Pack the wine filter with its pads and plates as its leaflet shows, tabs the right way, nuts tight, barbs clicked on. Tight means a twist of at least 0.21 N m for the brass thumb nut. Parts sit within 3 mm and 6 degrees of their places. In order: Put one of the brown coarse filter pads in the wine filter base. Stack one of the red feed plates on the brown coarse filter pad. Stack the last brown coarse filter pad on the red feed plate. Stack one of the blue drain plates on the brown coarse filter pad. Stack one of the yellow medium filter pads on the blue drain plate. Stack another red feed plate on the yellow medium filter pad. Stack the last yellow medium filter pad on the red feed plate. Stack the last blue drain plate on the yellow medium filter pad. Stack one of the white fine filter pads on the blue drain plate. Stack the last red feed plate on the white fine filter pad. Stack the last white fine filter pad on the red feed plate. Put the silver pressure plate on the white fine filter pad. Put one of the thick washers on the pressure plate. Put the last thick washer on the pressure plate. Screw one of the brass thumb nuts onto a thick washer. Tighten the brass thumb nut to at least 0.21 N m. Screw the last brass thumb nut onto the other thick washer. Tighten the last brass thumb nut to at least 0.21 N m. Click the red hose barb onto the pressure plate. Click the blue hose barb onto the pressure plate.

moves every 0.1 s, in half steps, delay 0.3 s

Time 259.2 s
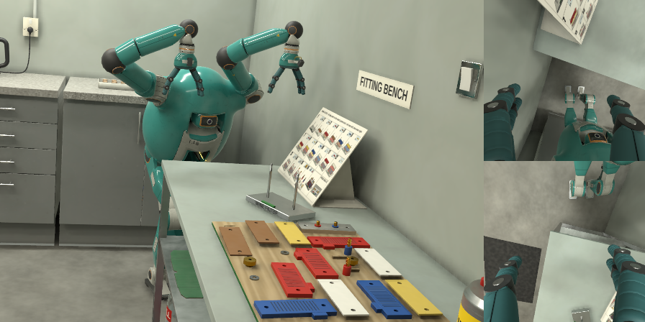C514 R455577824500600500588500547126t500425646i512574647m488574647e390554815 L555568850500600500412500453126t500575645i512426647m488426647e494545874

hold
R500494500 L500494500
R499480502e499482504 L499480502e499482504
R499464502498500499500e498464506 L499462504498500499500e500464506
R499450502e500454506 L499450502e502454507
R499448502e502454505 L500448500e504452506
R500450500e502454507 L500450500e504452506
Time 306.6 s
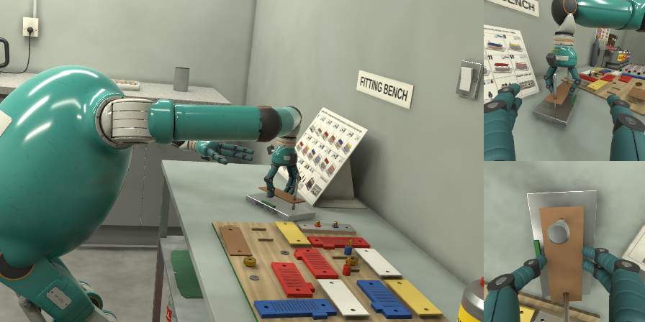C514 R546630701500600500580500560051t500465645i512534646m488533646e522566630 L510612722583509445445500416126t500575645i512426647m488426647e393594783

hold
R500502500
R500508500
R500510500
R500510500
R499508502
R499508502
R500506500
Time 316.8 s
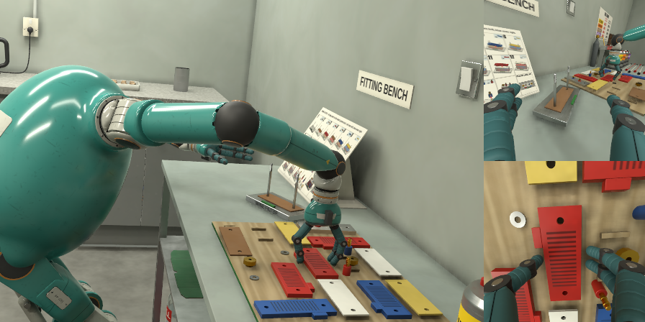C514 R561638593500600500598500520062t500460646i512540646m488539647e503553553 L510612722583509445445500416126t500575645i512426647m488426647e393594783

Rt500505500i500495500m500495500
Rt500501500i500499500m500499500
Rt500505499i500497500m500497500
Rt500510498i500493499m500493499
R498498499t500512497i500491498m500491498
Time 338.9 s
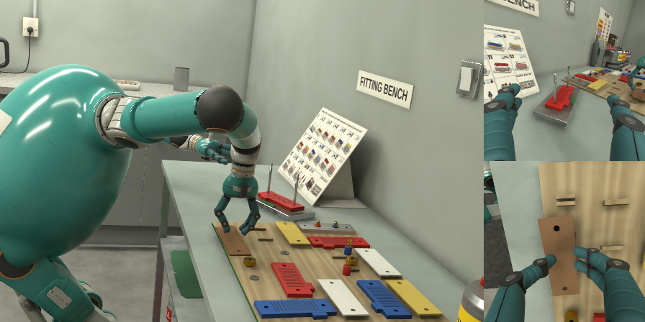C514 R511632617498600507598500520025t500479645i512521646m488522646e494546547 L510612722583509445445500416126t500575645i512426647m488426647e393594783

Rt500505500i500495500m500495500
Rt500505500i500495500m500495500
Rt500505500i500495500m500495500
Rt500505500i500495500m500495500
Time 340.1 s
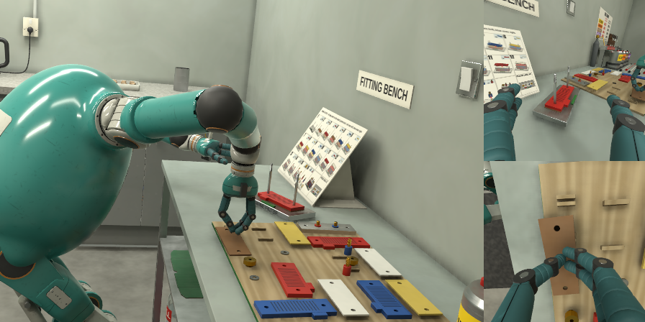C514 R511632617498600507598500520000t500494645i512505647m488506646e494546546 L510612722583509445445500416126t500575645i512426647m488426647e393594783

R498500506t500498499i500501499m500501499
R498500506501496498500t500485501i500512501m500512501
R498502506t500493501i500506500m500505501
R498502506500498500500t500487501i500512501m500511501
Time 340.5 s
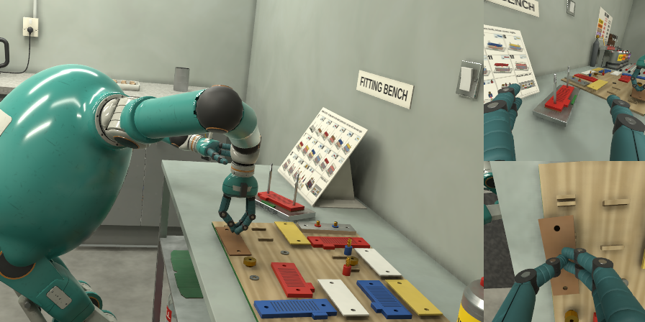C514 R510632617498600506598500520000t500497644i512504646m488505646e494546547 L510612722583509445445500416126t500575645i512426647m488426647e393594783

R498500506500496500500t500495500i500505500m500504500
R500500506t500488500i500512500m500512500
R498500506501496498500t500496500i500504500m500504500
R498500506t500490500i500510500m500511500
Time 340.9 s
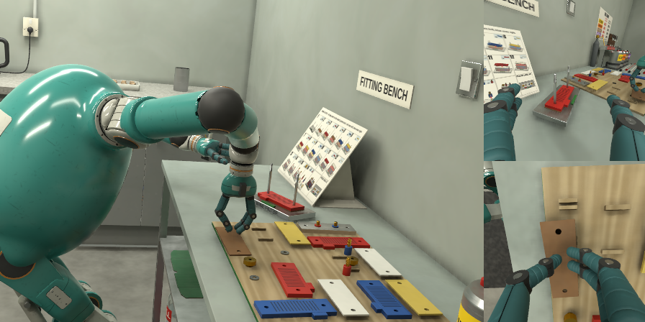C514 R510632619499600507597500523009t500486645i512513646m488513646e495546547 L510612722583509445445500416126t500575645i512426647m488426647e393594783

R498500506501498498500t500485500i500516500m500516500
Rt500477500i500523500m500523500
R499500502t500481500i500520500m500519500
Ri500512500
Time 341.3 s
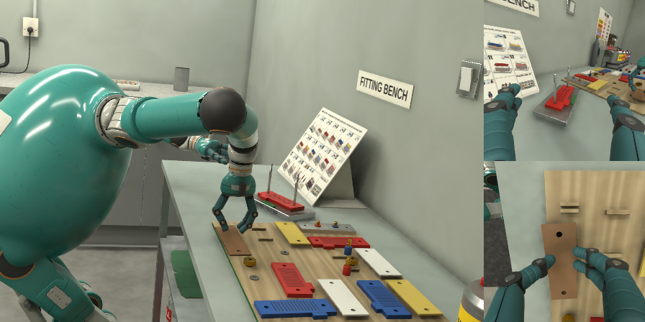C514 R510632620500600507597499525028t500477645i512522646m488522646e496547548 L510612722583509445445500416126t500575645i512426647m488426647e393594783

hold
hold
hold
R500502500
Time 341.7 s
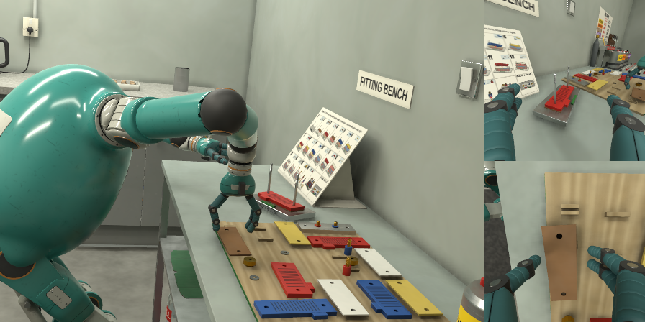C514 R509632621500600507597498526073t500454645i512544647m488544647e496547548 L510612722583509445445500416126t500575645i512426647m488426647e393594783

R500506500
R500510500
R498510499
R498510499
R499512502
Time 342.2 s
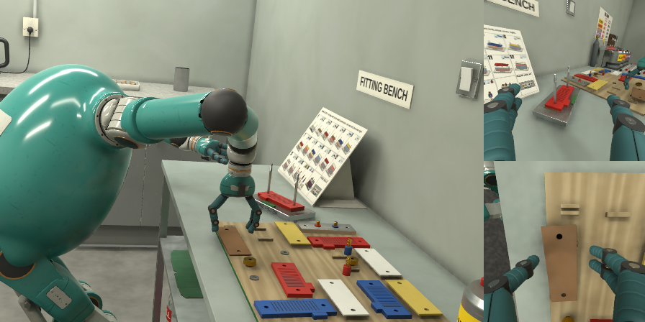C514 R509633621500600507597498526076t500453645i512546647m488546646e496547548 L510612722583509445445500416126t500575645i512426647m488426647e393594783

R499512502
R499508502
R500506500
R500504500
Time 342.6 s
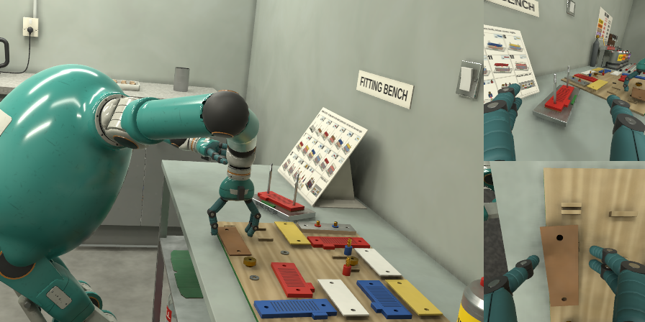C514 R509636621500600507597498526076t500453645i512546647m488546646e497548549 L510612722583509445445500416126t500575645i512426647m488426647e393594783

hold
R502502501
R502504501
R500504500
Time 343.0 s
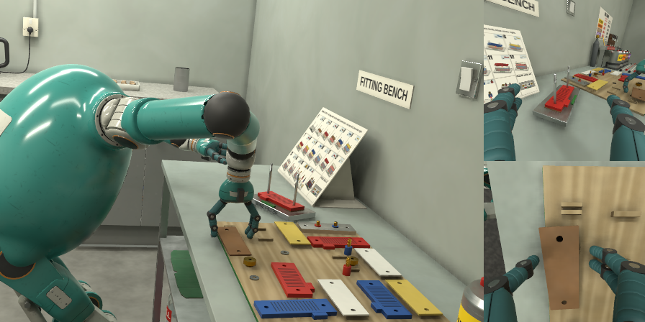C514 R509637621500600507597498526076t500453645i512546647m488546646e498549549 L510612722583509445445500416126t500575645i512426647m488426647e393594783

hold
R500502500
hold
R500502500
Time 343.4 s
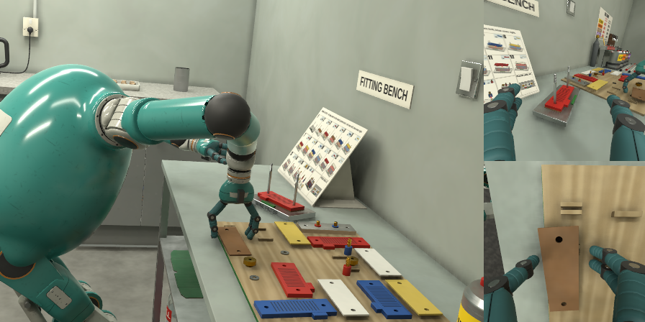C514 R509637621500600507597498526076t500453645i512546647m488546646e498549549 L510612722583509445445500416126t500575645i512426647m488426647e393594783

R500504500
hold
R500500500
hold
R500500500
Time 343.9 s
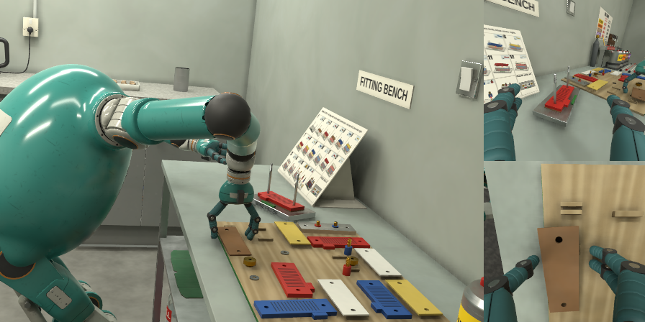C514 R509638621500600507597498526076t500453645i512546647m488546646e498549549 L510612722583509445445500416126t500575645i512426647m488426647e393593783

hold
hold
Rm500501500
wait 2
R500502500t500504500i500496500m500496500
Rt500505500i500495500m500495500
Rt500505500i500495500m500495500
Rt500505500i500495500m500495500
Rt500505500i500495500m500495500
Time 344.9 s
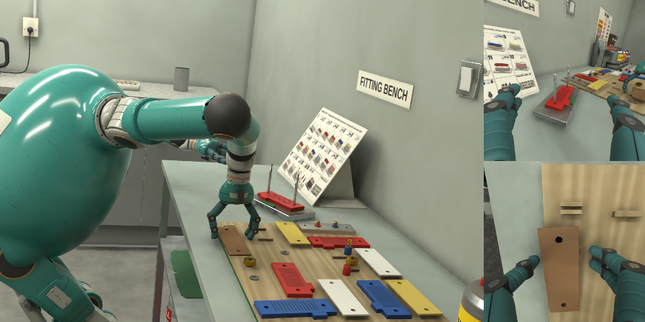C514 R509638621500600507597498526073t500455645i512544647m488546646e498549549 L510612722583509445445500416126t500575645i512426647m488426647e393594783

Rt500505500i500495500m500495500
Rt500505500i500495500m500495500
Rt500505500i500495500m500495501
Rt500505500i500495500m500495501
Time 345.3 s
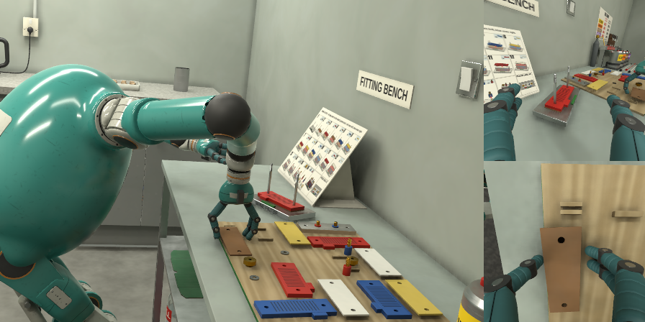C514 R509638621500600507597498526062t500461645i512538647m488542646e498549549 L510612722583509445445500416126t500575645i512426647m488426647e393594783

Rt500499500i500500499m500495500
R498502499499500502500t500499500m500495500
Rm500495500
Rm500495500
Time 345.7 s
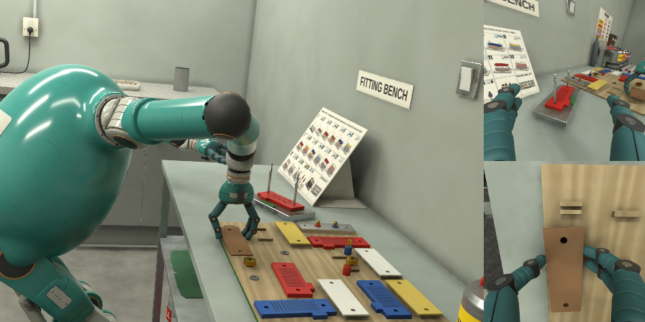C514 R509638621501600507597498526056t500464646i512535647m488540647e498549549 L510612722583509445445500416126t500575645i512426647m488426647e393594783

Ri500500501
Rm500495500
R500500500500500500500m500495500
hold
Rm500495500
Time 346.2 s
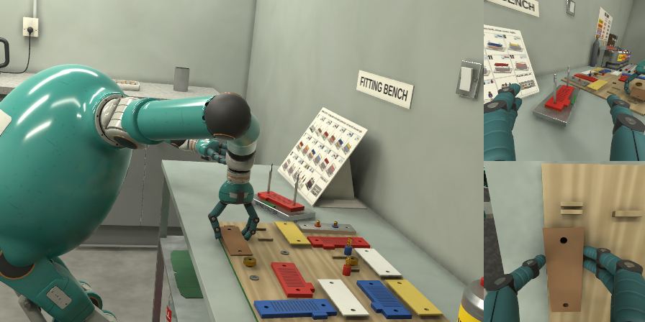C514 R509638621500600507597498526056t500463646i512536646m488537646e498549549 L510612722583509445445500416126t500575645i512426647m488426647e393594783

Rt500503500i500498500m500499500
Rt500508499i500495499m500496499
Rt500512498i500492499m500493499
Ri500492499m500492499
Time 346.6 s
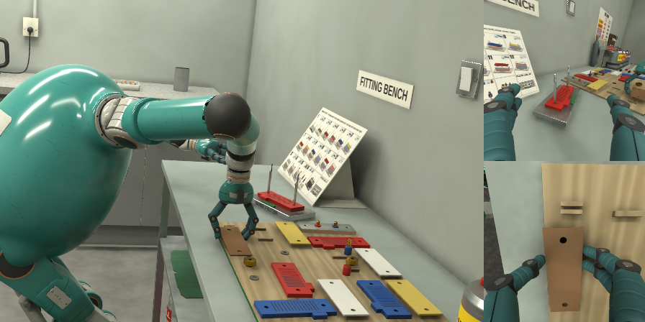C514 R509638621500600507597498526054t500463646i512536647m488534647e498549549 L510612722583509445445500416126t500575645i512426647m488426647e393594783

Rt500512498i500490499m500490499
hold
Ri500491498
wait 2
R500498500
R500496500
R500492500
R501488498
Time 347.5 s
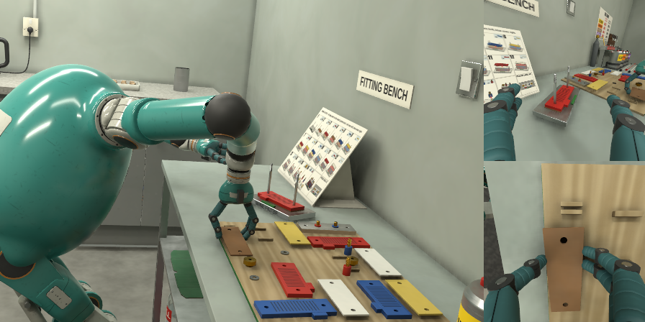C514 R509638621500600507597498526051t500465645i512534647m488533647e498549549 L510612722583509445445500416126t500575645i512426647m488426647e393594783

R501488498
R500490500
R500494500
hold
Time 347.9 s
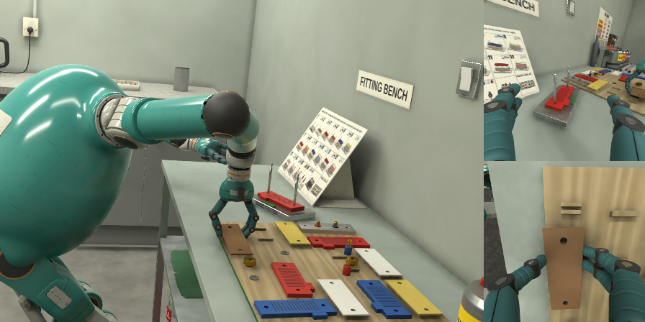C514 R509636621500600507597498526051t500465646i512534646m488533647e498549549 L510612722583509445445500416126t500575645i512426647m488426647e393594783

hold
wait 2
R499486502
R499470502
R500456504
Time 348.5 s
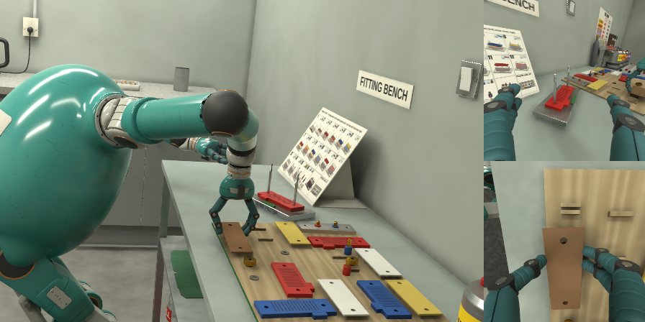C514 R509635621500600507597498526051t500465646i512534646m488533647e497548548 L510612722583509445445500416126t500575645i512426647m488426647e393594783

R503448510
R507450522497496501500
R512456535497494501500
R519464546497492501500
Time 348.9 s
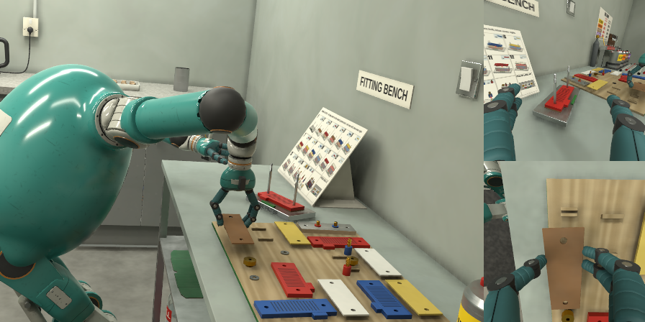C514 R509627621500600507597498526051t500465646i512534646m488533647e495546548 L510612722583508445445500416126t500575645i512426647m488426647e393594783

R522466554496492500500
R523468556496492500500
R523468558496494499500
R523466556498494499500
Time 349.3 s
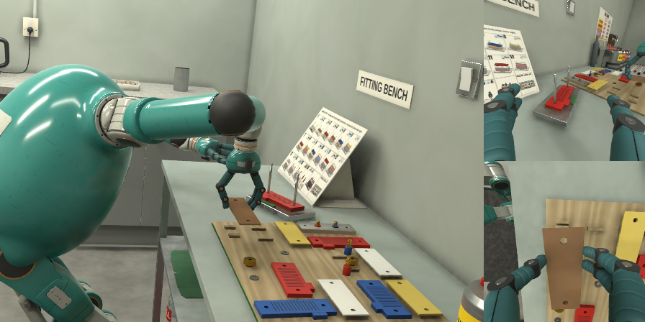C514 R512618629500600505595499530051t500465646i512534646m488533647e500548552 L510612722583509445445500416126t500575645i512426647m488426647e393594783

R523466556498492499500
R521468557496492500500e536504561
R518470558496492500500
R520472559496492499500
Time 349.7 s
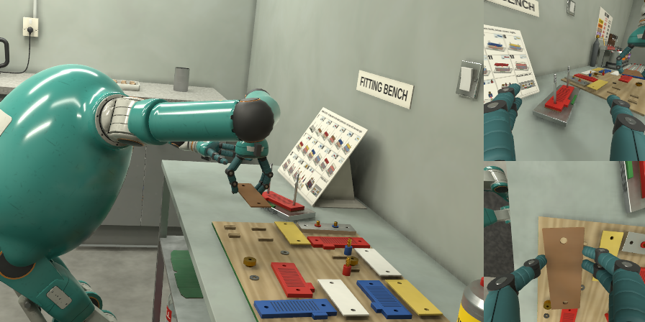C514 R517611641499600503594500535051t500465646i512534646m488533647e511553564 L510612722583509445445500416126t500575645i512426647m488426647e393594783

R524478561498492499500
R523486563498490499500
R523492563499490497500
R525496563499490497500
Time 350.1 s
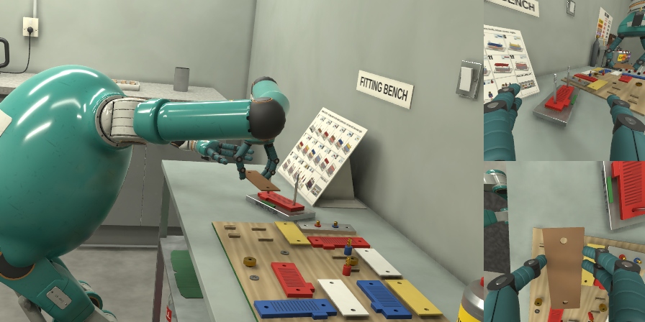C514 R522605654499600500591501541051t500465646i512534646m488533647e519554578 L510612722583509445445500416126t500575645i512426647m488426647e393594783

R526500566501490498500
R525502563500490500500
R526502561498490499500
R523500563499490497500
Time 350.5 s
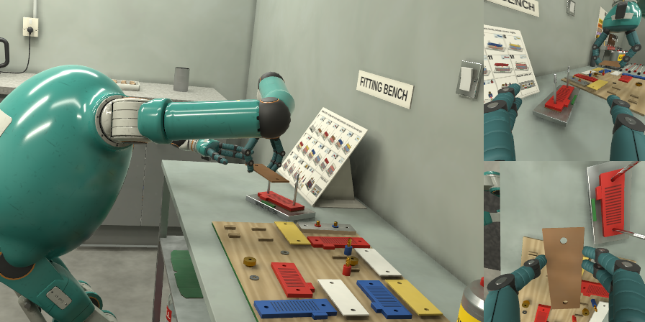C514 R527603668500600498588501548051t500465646i512534646m488533647e523555593 L510612722583509445445500416126t500575645i512426647m488426647e393594783

R523500563501490498500e499498564
R523502563501490498500
R522500564499490497500
R523502563499490497500
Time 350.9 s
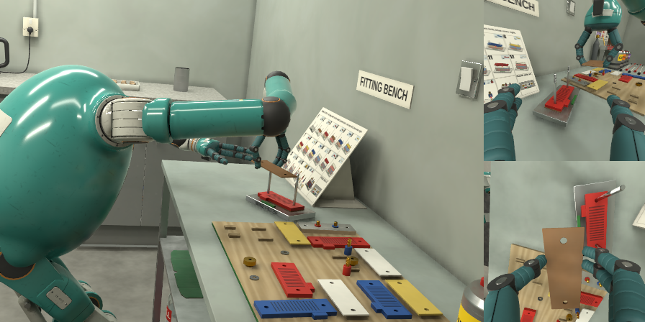C514 R532603682500600498584501554051t500465646i512534646m488533647e524557608 L510612722583509445445500416126t500575645i512426647m488426647e393594783

R524504561501490498500
R523510556501494498500
R519514550
R515514540501498498500
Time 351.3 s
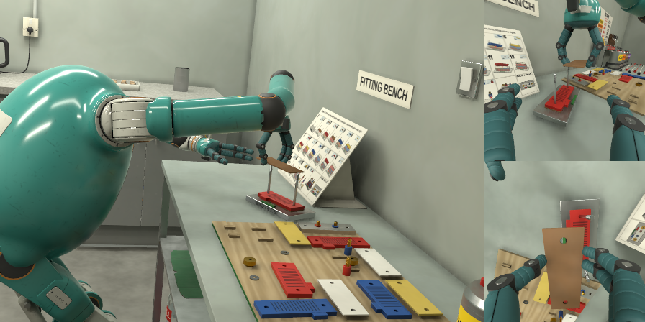C514 R537604695501600497580501560051t500465646i512534646m488533647e523557623 L510612722583509445445500416126t500575645i512426647m488426647e393594783

R511510528
R508506514
R502502505
hold
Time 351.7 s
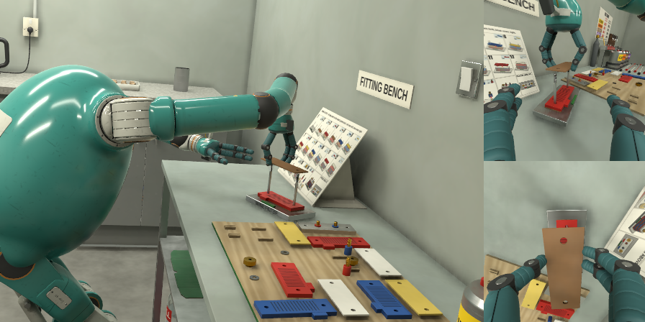C514 R541606705501600497578501562051t500465646i512534646m488533647e519558635 L510612722583509445445500416126t500575645i512426647m488426647e393594783

hold
hold
hold
R501502498498502499500
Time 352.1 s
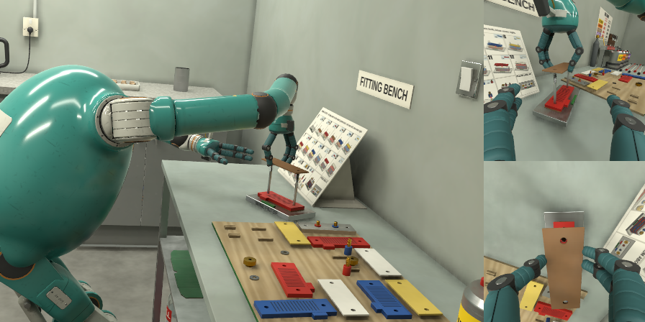C514 R542607706502600497578500562051t500465646i512534646m488533647e518558637 L510612722583509445445500416126t500575645i512426647m488426647e393594783

hold
R500504500
R500504500
R500506500
R500506500
R500506500
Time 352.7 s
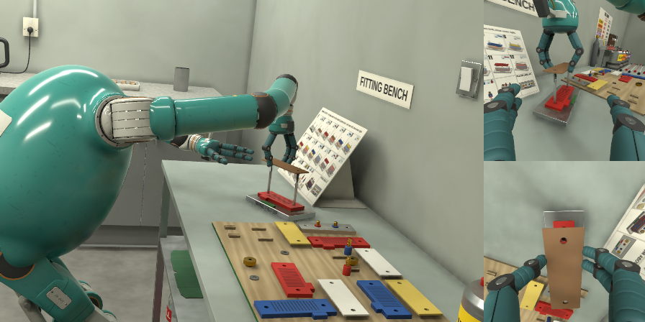C514 R542607706502600496579500562051t500465646i512534646m488533647e518559637 L510612722583509445445500416126t500575645i512426647m488426647e393594783

R500504500i500492500m500490498
R500504500
R500506500
R500506500
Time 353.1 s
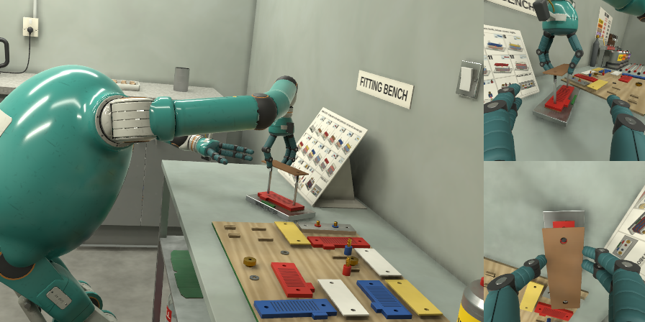C514 R542608706502600496579500561051t500465646i512534646m488533647e519559637 L510612722583509445445500416126t500575645i512426647m488426647e393594783

R500504500
R499506502
R499510502
R500512500
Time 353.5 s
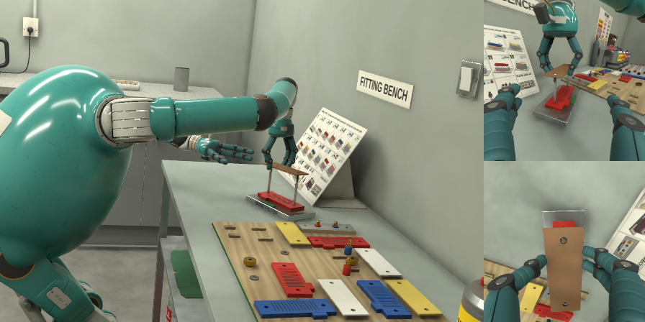C514 R542610706502600496579500562051t500465646i512534647m488533647e519560637 L510612722583509445445500416126t500575645i512426647m488426647e393594783

R500512500
R500512500e500498500
R500512500
R500510500
